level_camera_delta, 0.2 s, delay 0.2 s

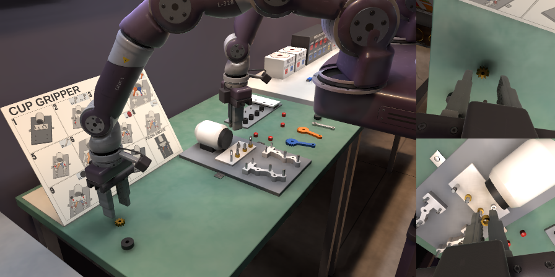R 68 462 953, 0 100 1, -43 -1 90, 13. L -222 522 663, 1 100 0, 52 0 85, 39. Base. Camera 571, -1 47 88, 100 2 0

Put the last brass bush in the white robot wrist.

R484525441499505501487 L500500500 B500500500
